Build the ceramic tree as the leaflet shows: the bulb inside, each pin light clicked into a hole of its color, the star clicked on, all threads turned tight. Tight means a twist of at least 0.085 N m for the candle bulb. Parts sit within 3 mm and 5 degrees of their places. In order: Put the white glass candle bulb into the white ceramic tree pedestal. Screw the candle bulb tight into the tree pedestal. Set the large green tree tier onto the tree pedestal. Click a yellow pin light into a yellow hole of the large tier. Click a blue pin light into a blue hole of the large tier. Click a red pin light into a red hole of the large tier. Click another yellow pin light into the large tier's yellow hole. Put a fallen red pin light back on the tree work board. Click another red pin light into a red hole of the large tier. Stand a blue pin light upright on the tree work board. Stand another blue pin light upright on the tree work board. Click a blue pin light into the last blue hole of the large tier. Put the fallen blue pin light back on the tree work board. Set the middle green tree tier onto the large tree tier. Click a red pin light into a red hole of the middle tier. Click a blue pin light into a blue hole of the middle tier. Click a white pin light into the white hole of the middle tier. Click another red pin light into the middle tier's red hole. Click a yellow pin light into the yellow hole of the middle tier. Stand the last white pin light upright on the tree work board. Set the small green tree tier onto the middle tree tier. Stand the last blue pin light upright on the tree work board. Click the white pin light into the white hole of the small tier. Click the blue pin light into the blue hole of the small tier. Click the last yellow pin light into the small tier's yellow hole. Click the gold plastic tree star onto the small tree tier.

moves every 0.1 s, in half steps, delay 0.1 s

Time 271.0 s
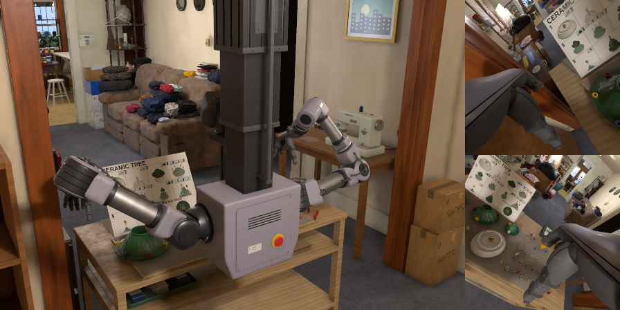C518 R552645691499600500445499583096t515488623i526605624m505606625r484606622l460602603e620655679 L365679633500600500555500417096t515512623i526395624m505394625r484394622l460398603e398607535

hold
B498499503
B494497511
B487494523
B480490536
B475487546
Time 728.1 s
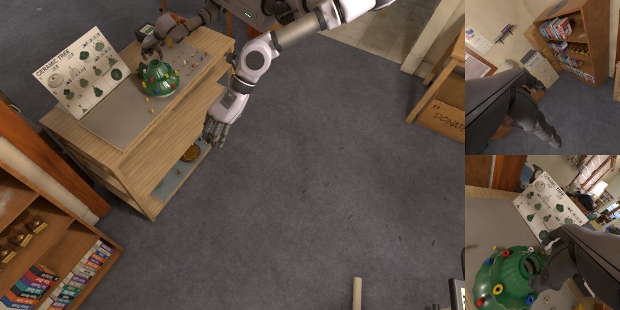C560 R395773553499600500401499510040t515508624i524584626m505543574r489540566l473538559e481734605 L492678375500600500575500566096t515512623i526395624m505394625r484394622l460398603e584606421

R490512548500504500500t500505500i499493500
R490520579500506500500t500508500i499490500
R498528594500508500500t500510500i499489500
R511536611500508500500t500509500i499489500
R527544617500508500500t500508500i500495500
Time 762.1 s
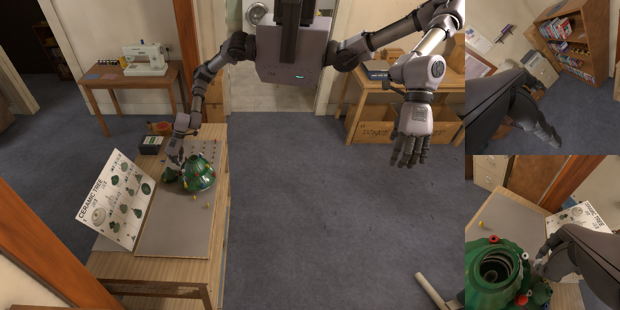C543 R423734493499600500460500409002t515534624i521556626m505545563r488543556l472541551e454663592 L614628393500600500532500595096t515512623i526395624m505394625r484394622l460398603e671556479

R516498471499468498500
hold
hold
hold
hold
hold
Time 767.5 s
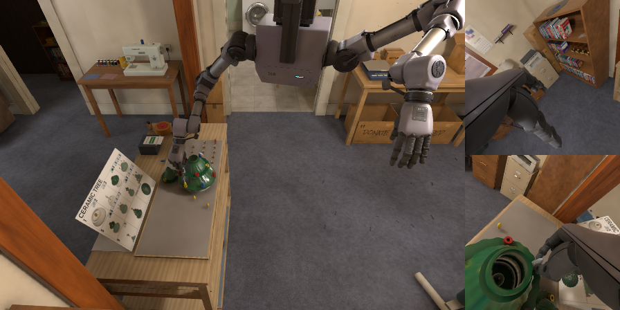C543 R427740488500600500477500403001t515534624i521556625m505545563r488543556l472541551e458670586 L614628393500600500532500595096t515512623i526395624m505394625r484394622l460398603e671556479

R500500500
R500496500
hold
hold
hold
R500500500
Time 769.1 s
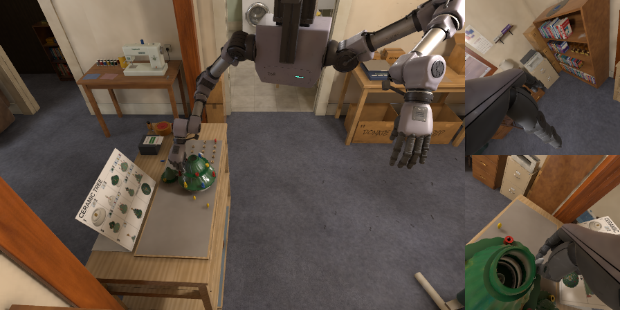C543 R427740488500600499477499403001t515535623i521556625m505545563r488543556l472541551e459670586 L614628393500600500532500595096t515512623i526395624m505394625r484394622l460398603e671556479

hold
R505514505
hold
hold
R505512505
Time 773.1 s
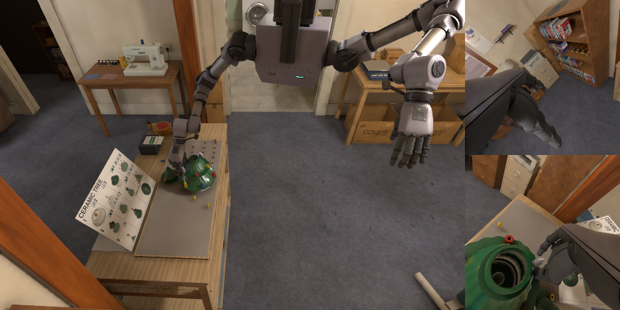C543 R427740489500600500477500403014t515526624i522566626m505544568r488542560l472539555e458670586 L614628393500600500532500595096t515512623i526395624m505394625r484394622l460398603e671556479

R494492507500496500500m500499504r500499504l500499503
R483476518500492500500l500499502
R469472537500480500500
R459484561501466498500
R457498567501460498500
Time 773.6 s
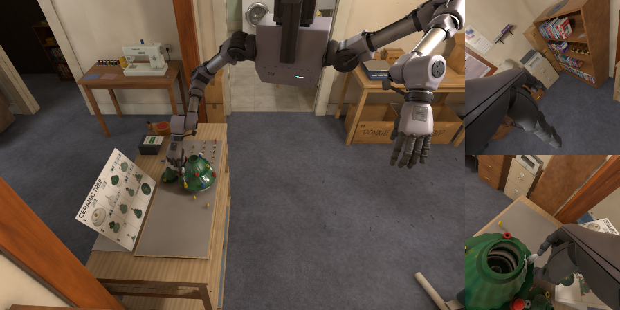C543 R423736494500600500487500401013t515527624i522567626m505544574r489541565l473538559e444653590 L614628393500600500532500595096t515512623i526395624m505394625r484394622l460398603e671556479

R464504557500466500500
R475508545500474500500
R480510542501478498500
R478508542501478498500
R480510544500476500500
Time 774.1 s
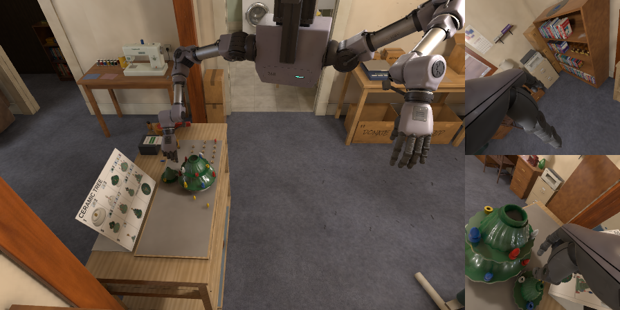C543 R416738507500600500512500401013t515527624i522567626m505544574r489541565l473537559e432634586 L614628393500600500532500595096t515512623i526395624m505394625r484394622l460398603e671556479

R480510551502472501500
R482512559502468499500
R480512565501464498500
R485516579499456498500
R489520603501446498500
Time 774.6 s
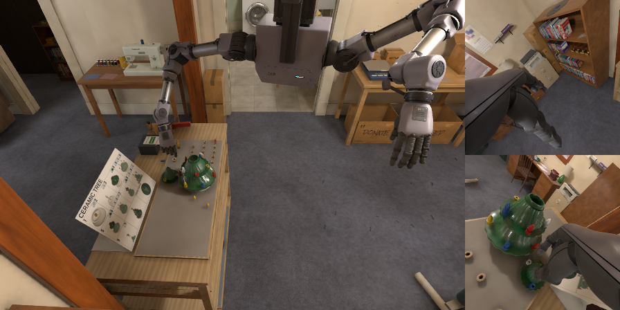C543 R409741523499600500541500409013t515527624i522567626m505544574r489541565l473537559e429630582 L614628393500600500532500595096t515512623i526395624m505394625r484394622l460398603e671556479

R500524616501440498500
R512528623502436499500
R532530620502434499500
R553530612502436499500
R574530603502436499500
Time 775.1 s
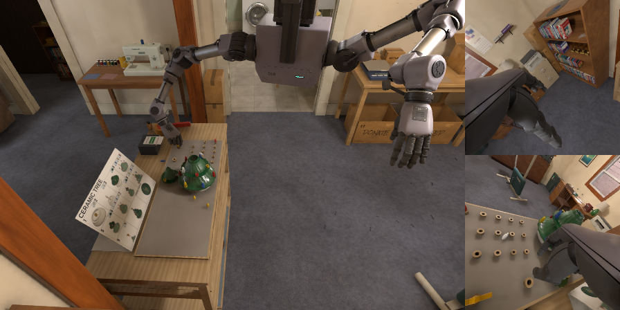C543 R411747549500600499579500438013t515527624i522567626m505544574r489541565l473537559e432635586 L614628393500600500532500595096t515512623i526395624m505394625r484394622l460398603e671556479

R590530588502434499500
R600528574502434499500
R607526564502436501500
R615526558502436501500
R613524549502438499500
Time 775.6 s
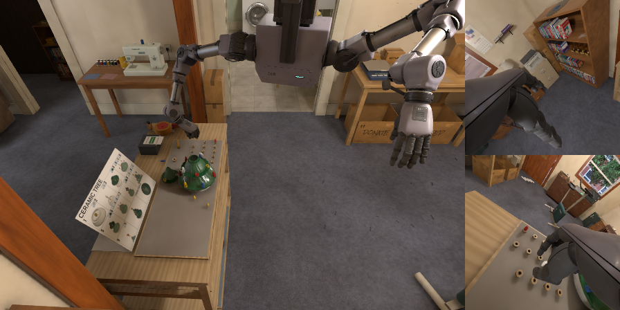C543 R437755572500600500600500498013t515527624i522567626m505544574r489541565l473537559e439636597 L614628393500600500532500595096t515512623i526395624m505394625r484394622l460398603e671556479

R602522538501444498500
R594522527500450500500
R578522517499462502500
R558526507501474502500
R532520502502484501500
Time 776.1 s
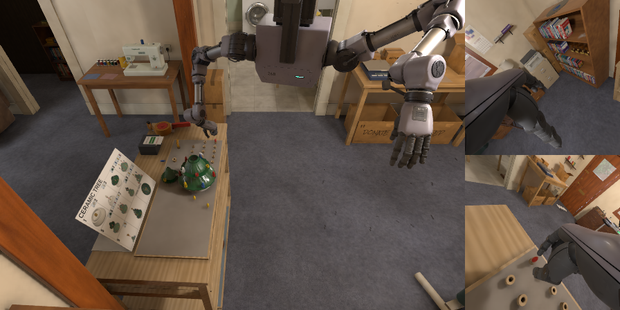C543 R461761580500600499592500540013t515527624i522567626m505544574r489541565l473537559e459648609 L614628393500600500532500595096t515512623i526395624m505394625r484394622l460398603e671556479

R516512500
hold
hold
hold
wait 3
R498516499
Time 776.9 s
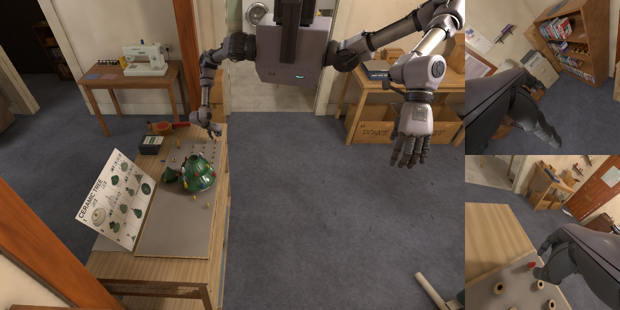C543 R464763581500600500589500545013t515527624i522567626m505544574r489541565l473537559e463651610 L614628393500600500532500595096t515512623i526395624m505394625r484394622l460398603e671556479

R498530499
R502534501
R501528502
R502516501
R502506501
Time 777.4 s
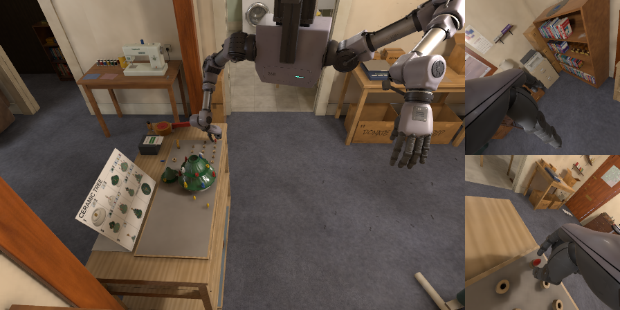C543 R464769581500600500589500545013t515527624i522567626m505544574r489541565l473537559e468658608 L614628393500600500532500595096t515512623i526395624m505394625r484394622l460398603e671556479

hold
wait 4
Rt500503500i500496500
Rt500505500i500495500
Ri500494500
Rt500504500i500494500
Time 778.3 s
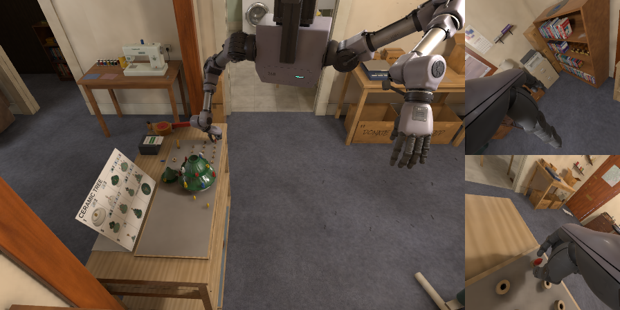C543 R464770581500600500589500545008t515530624i522563626m505544574r489541565l473537559e469659608 L614628393500600500532500595096t515512623i526395624m505394625r484394622l460398603e671556479

Rt500504500i500494500
Rt500504500i500494500
Rt499504500i499494500
Rt500503499i500496498
Rt501507497i499492496m500500498r500500498l500500498
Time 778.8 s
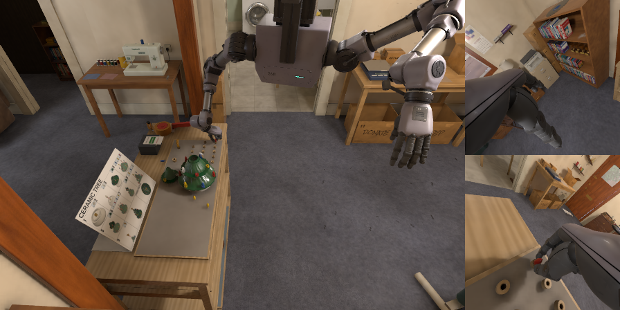C543 R464770581500600500589500545002t515533625i521557627m505544574r489541565l473537559e469659608 L614628393500600500532500595096t515512623i526395624m505394625r484394622l460398603e671556479

Rt502510496i499490495m500500497r500500497
Rm500500497l500500497
Rm500500497r500500497
Rm500500497r500500497l500500498
Rm500500497l500500498
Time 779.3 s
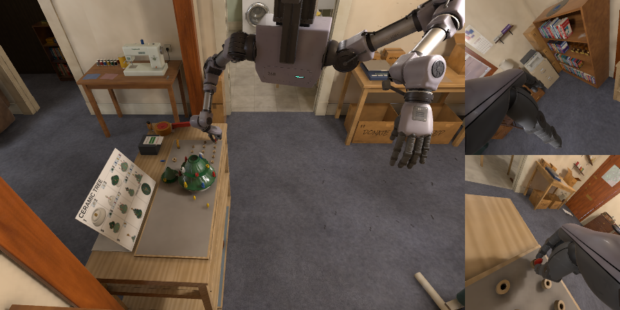C543 R464770581500600500589500545001t515534624i521556625m505544571r489541562l473537557e469659608 L614628393500600500532500595096t515512623i526395624m505394625r484394622l460398603e671556479

Rm500500497r500501497l500500498
R500494500
R500484500m500500497r500501497l500501498
R500470500
R500462500m500500497r500501498l500501498
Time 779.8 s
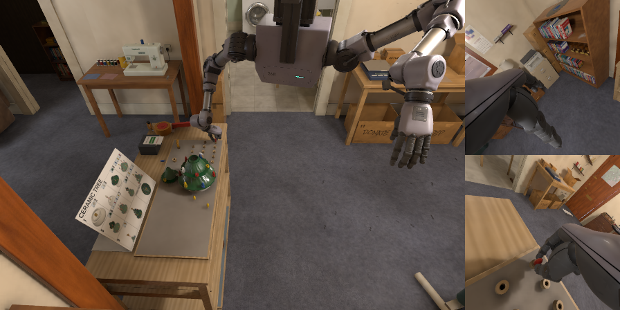C543 R464768581500600500590500545001t515534624i521556625m505544566r488542558l473538554e468657609 L614628393500600500532500595096t515512623i526395624m505394625r484394622l460398603e671556479

R500468500
R500484500
Rm500501499l500501499
hold
hold
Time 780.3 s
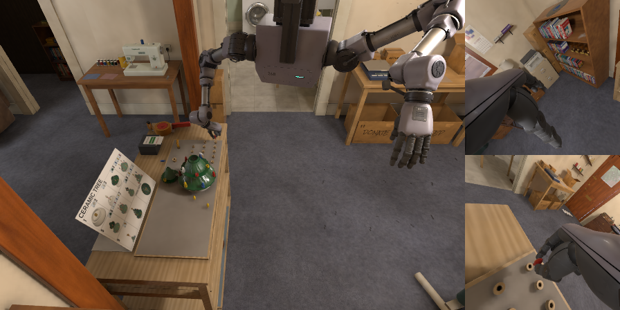C543 R464762581500600500590500545001t515534624i521556625m505545563r488543556l472539551e463650610 L614628393500600500532500595096t515512623i526395624m505394625r484394622l460398603e671556479

R518492486500504500500
R537484469500510500500
R553480450500514500500
R559480435500518500500
R568478415500522500500
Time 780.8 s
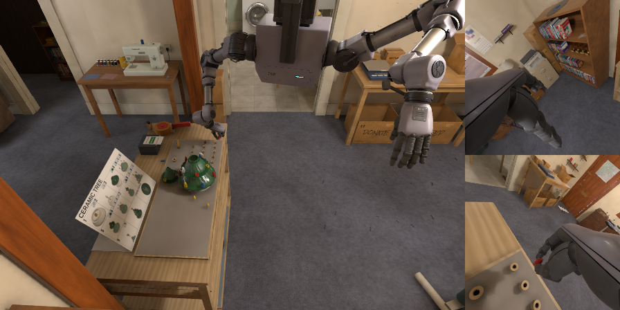C543 R474759571500600500593500536001t515534624i521556625m505545563r488543556l472539551e467652612 L614628393500600500532500595096t515512623i526395624m505394625r484394622l460398603e671556479

R571476403500526500500
R570474393498526499500
R560472392500526500500t503510498l500501499
R549470385500528500500
R536470381500528500500
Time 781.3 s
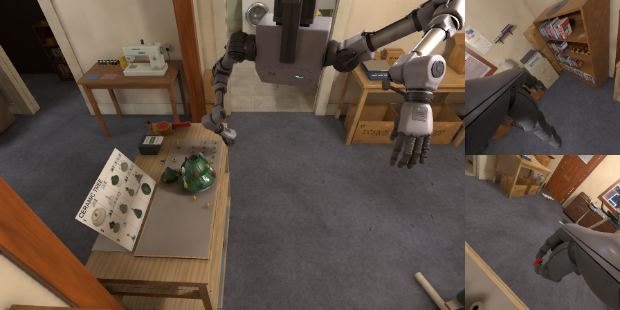C543 R489752547500600500599500516001t515534624i521556625m505545563r488543556l472540551e481664609 L614628393500600500532500595096t515512623i526395624m505394625r484394622l460398603e671556479

R515468382500526500500
R500466378499526498500
R480466383498526499500
R462468386500528500500
R445470396500526500500
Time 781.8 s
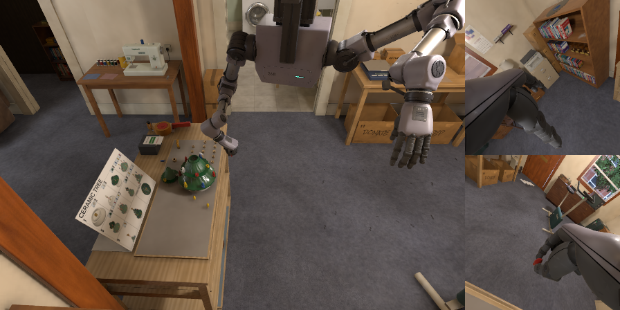C543 R489743513500600500599500489001t515534624i521556625m505545563r488543556l472540550e486682588 L614628393500600500532500595096t515512623i526395624m505394625r484394622l460398603e671556479

R427470400500526500500
R415470409500526500500
R402470416498528499500
R400472426498528499500
R402476434500526500500
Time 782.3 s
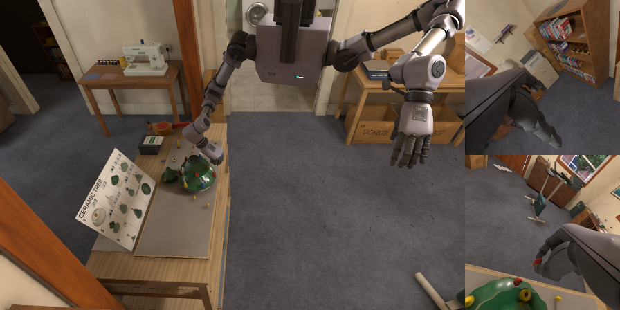C543 R469736492500600501595500468001t515534624i521556625m505545563r488543556l472540550e469682575 L614628393500600500532500595096t515512623i526395624m505394625r484394622l460398603e671556479

R415482448499522502500
R422488460498518501500
R438500475498512501500
R451506483500510500500
R473506493
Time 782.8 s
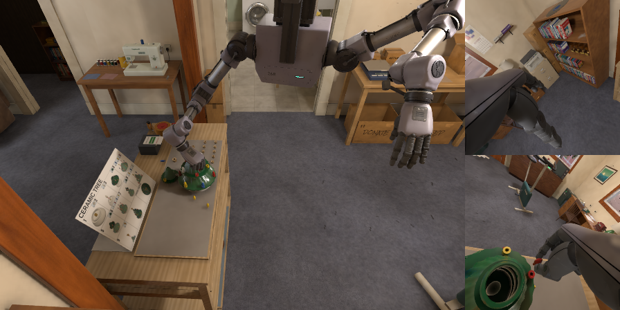C543 R449733481500600500588500453001t515534624i521556625m505545563r488543556l472540550e455677565 L614628393500600500532500595096t515512623i526395624m505394625r484394622l460398603e671556479

hold
R500502500
R502502501499500502500
R500500500
hold
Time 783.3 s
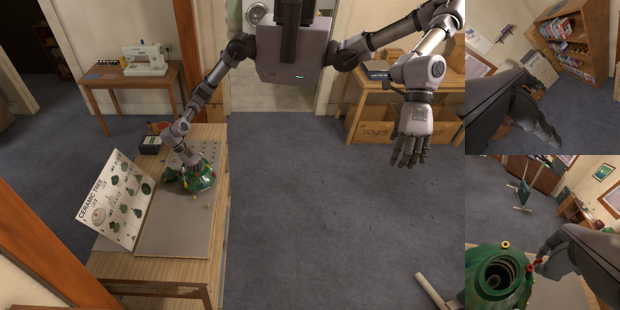C543 R447734480500600500587500451001t515534624i521556625m505545563r488543556l472540550e454677563 L614628393500600500532500595096t515512623i526395624m505394625r484394622l460398603e671556479

hold
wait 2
R500508500t503514495i499487495
R498518501
R498520501
R498518501i499486494
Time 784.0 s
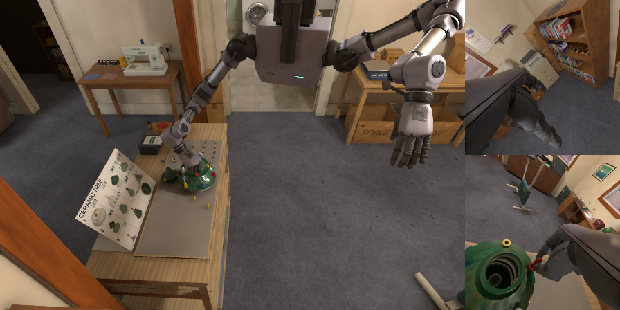C543 R446736480500600500587500451000t515535624i521557626m505545563r488543556l472540550e455677562 L614628393500600500532500595096t515512623i526395624m505394625r484394622l460398603e671556479

R498514499
R500510500
R500506500
hold
hold
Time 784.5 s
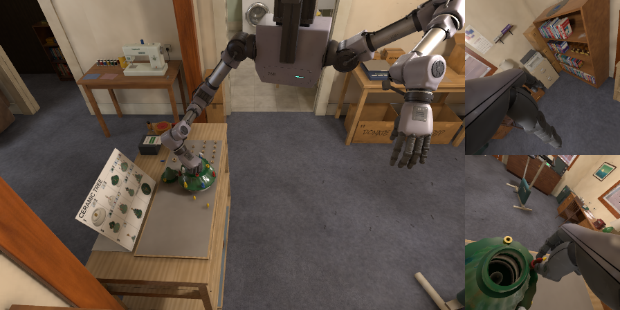C543 R446738480500600500587500451000t515535624i521556625m505545563r488543556l472540550e456678562 L614628393500600500532500595096t515512623i526395624m505394625r484394622l460398603e671556479

R499504502
R499506504
R500508506
R500508506
R501510504
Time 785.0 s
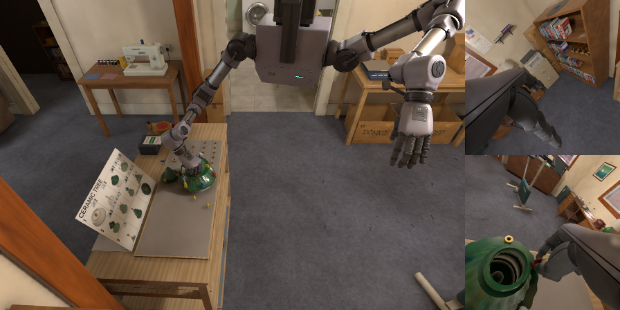C543 R446739481500600500587500451000t515535624i521556625m505545563r488543556l472540550e456678562 L614628393500600500532500595096t515512623i526395624m505394625r484394622l460398603e671556479

hold
R501510504
R499510504
hold
R501508504
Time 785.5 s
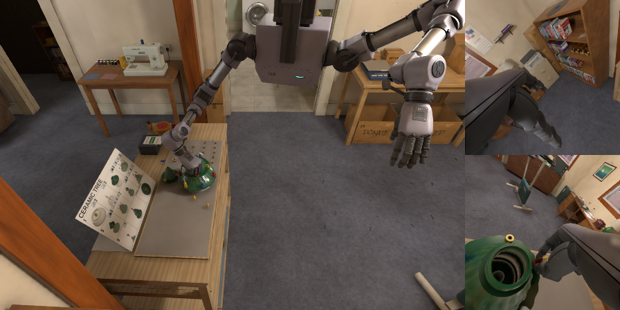C543 R446740481500600500587500451000t515536624i521557625m505545563r488543556l472540550e456679562 L614628393500600500532500595096t515512623i526395624m505394625r484394622l460398603e671556479

R501508504
hold
hold
R501508504
R501510504
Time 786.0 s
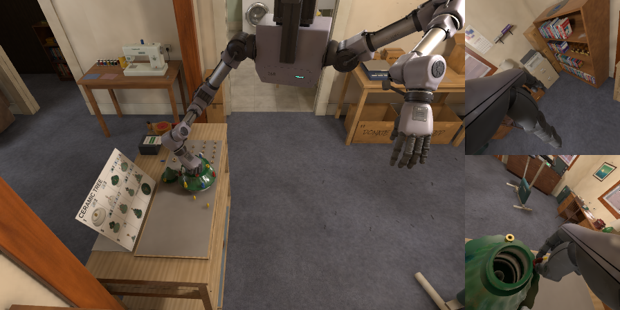C543 R446740481500600500587500451000t515536624i521557625m505545563r488543556l472540550e456679562 L614628393500600500532500595096t515512623i526395624m505394625r484394622l460398603e671556479

hold
hold
R500508506
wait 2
R500502506
R501498504
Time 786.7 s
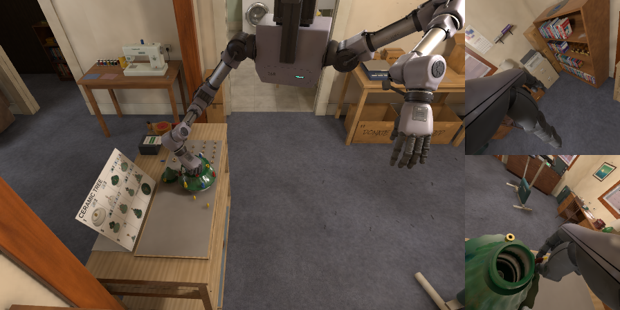C543 R446740481500600500587500451000t514536623i521557625m505545563r488543556l472540550e457679562 L614628393500600500532500595096t515512623i526395624m505394625r484394622l460398603e671556479

R499498502
R501498498
hold
hold
Rt504512496i499487495
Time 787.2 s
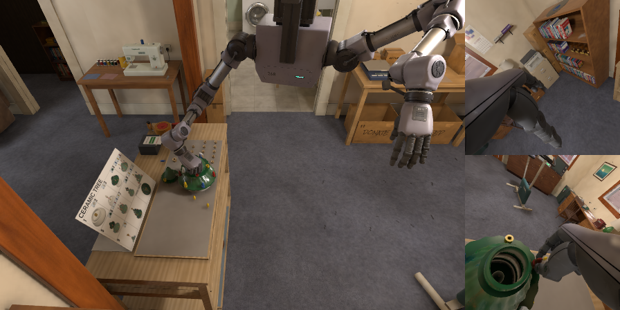C543 R446740481500600500587500451000t515535624i521557625m505545563r488543556l472540550e456679562 L614628393500600500532500595096t515512623i526395624m505394625r484394622l460398603e671556479

Rt502505499i500494498
Rt499500500i500501500
Rt500499500
Ri500501500
Rt500499500
Rt500498500i500502500
Rt500494500i500507500m500500502r500499501l500499501
Rt501493500i501507500m500499506r500499505l500499504
Rt500496500r500497506l500499505
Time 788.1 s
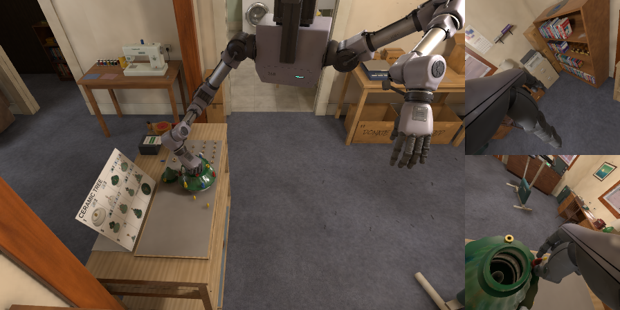C543 R446739481500600500587500451011t515529624i522564626m505544565r488542558l472540552e456679562 L614628393500600500532500595096t515512623i526395624m505394625r484394622l460398603e671556479

Rm500500506r500498506l500499505
Rm500500506r500499505l500499504
Rr500500504l500499504
R497490489500504500500l500499503
R490478475500512500500m500500501
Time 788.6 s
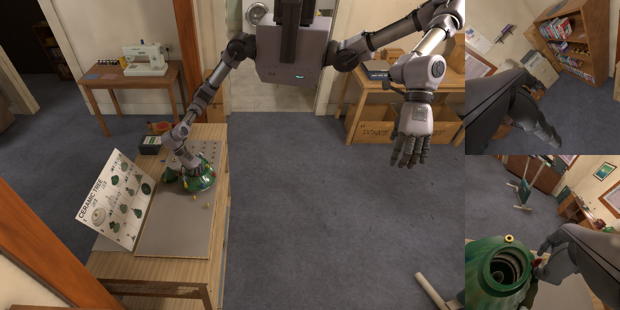C543 R446739481500600500587500451013t515527624i522566626m505544573r489540565l473538558e456679562 L614628393500600500532500595096t515512623i526395624m505394625r484394622l460398603e671556479

R491490450500528500500
R495518426500546500500
R515544415500558500500
R530554413500564500500
R552556431499564502500
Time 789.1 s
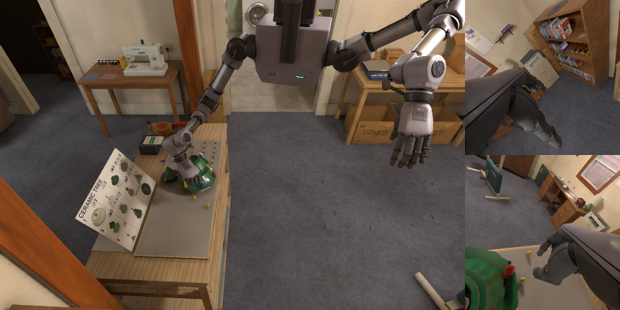C543 R446743464501600501564500424013t515527624i522566626m505544574r489540566l473538559e463684553 L614628393500600500532500595096t515512623i526395624m505394625r484394622l460398603e671556479

R566554447499564502500
R574548470499554502500
R569536483497544503500
R547520494499528504500
R521508499
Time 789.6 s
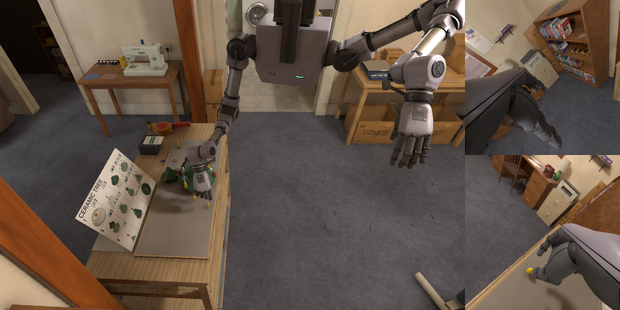C543 R462754454501600500522500402013t515527624i522566626m505544574r489540566l473538559e489694547 L614628393500600500532500595096t515512623i526395624m505394625r484394622l460398603e671556479

hold
hold
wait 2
B500501499
B503506493
B507513482
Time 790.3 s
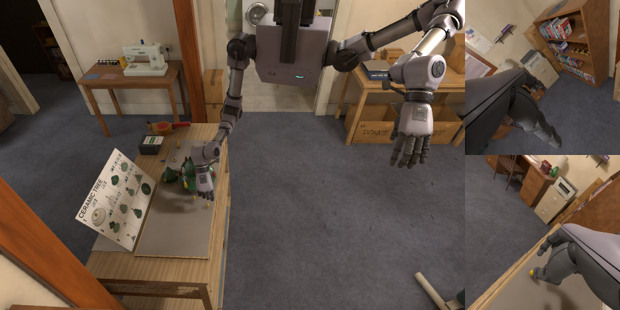C543 R463755454500600500520501402013t515527624i522566626m505544574r489540566l473538559e494694547 L614628393500600500532500595096t515512623i526395624m505394625r484394622l460398603e671556478

B513521469
B517528457
B522534448
B526540439
B529545431
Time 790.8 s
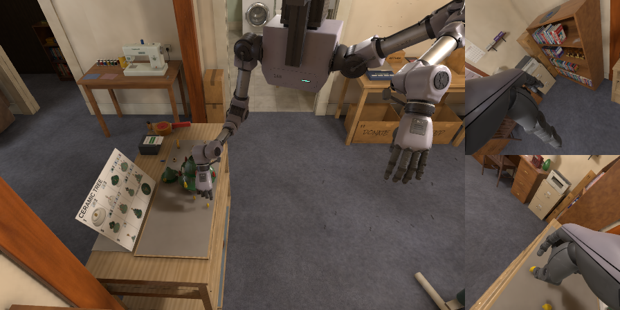C543 R462755456500600500508500400013t515527624i522566626m505544574r489540566l473538559e503694545 L604628377500600500543500590096t515512623i526395624m505394625r484394622l460398603e671556456

B532548426
R500502500500500500500 B534551422
B535552419
B535552419
R499500502 B535552420
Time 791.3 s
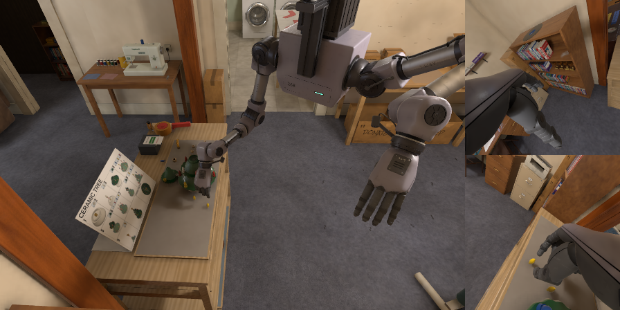C543 R461755460500600500481500402013t515527624i522566626m505544574r489540566l473538559e524694535 L576628346500600500566500575096t515512623i526395624m505394625r484394622l460398603e661556404

B533550422
B531547427
B527542436
B524537444
B519530453
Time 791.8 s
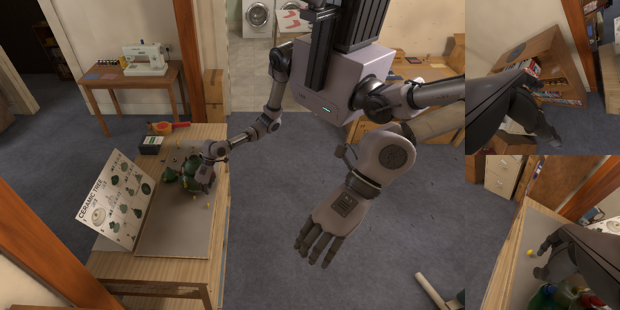C543 R460755465500600500454500411013t515527624i522566626m505544574r489540566l473538559e544694518 L538628323500600500585500553096t515512623i526395624m505394625r484394622l460398603e634556351

B515524463
B510516476
B505509487
hold
hold
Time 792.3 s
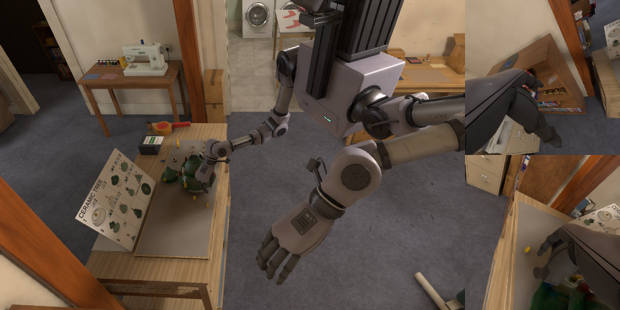C543 R460755467500600500445500417013t515527624i522566626m505544574r489540566l473538559e548694513 L523628318500600500590500545096t515512623i526395624m505394625r484394622l460398603e624556339

hold
hold
R499502498
R496510482
R495520464
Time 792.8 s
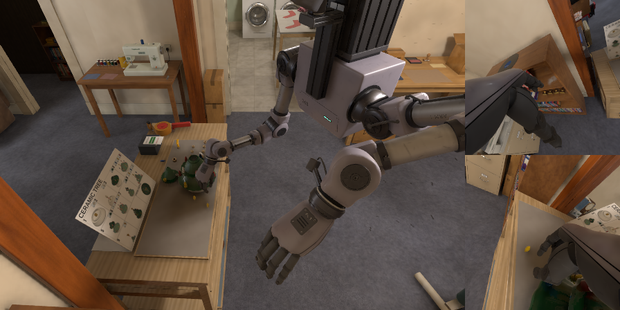C543 R460756467500600500445500417013t515527624i522566626m505544574r489540566l473538559e547695511 L524628318500600500590500545096t515512623i526395624m505394625r484394622l460398603e625556339

R494528447
R494530447
R493528455
R496526470
R498516485
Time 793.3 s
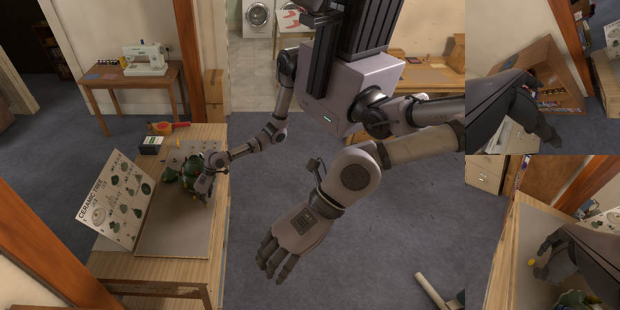C543 R459763455500600500445500416013t515527624i522566626m505544574r489540566l473538559e544694499 L524628318500600500590500545096t515512623i526395624m505394625r484394622l460398603e625556339

hold
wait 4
R499500502
hold
hold
hold
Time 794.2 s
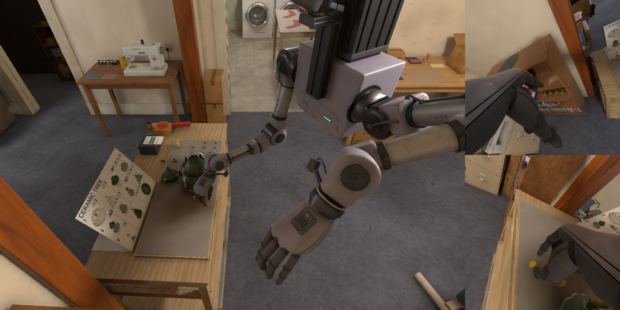C543 R458764454500600500445500417013t515527624i522566626m505544574r489540566l473538559e544694499 L524628318500600500590500545096t515512623i526395624m505394625r484394622l460398603e625556339

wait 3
R500516500
R501530498
R501534498
R499524498
R498514499
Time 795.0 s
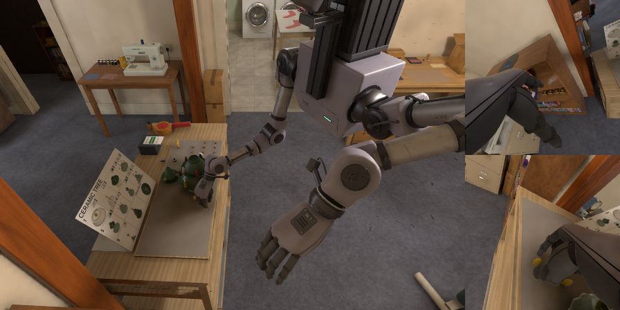C543 R458770454500600500445500417013t515527624i522566626m505544574r489540566l473538559e542694498 L524628318500600500590500545096t515512623i526395624m505394625r484394622l460398603e625556339

hold
hold
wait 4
Rt501503500i500496500
Rt500504500i499495500
Ri499495500
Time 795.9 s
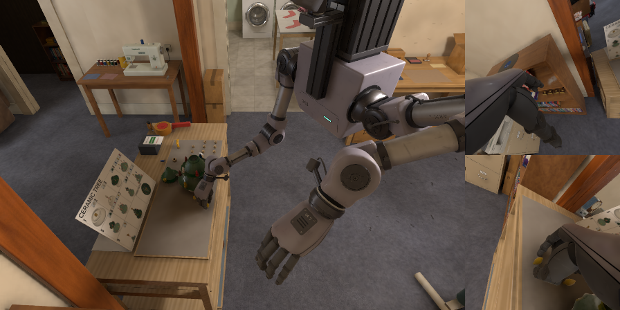C543 R458770454500600500445500417009t515529624i522563626m505544574r489540566l473538559e542694498 L524628318500600500590500545096t515512623i526395624m505394625r484394622l460398603e625556339

Rt500503500i499494500
Rt500503500i499495500
Rt500503501i499494500
Rt500503500i499494499
Rt501501500i500496499
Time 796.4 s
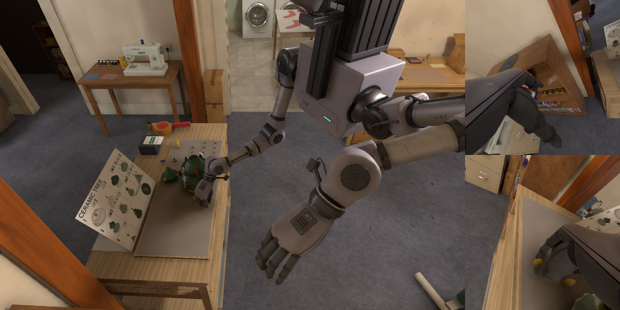C543 R458770454500600500445500417003t515532625i521557626m505544574r489540566l473538559e542694498 L524628318500600500590500545096t515512623i526395624m505394625r484394622l460398603e625556339

Rt501506498i499493497m500500499r500500498l500500499
Rt501510497i499491496m500500497r500500497l500500497
hold
Rt502511497i499490497m500500497r500500497
Rm500500497r500500497l500500498
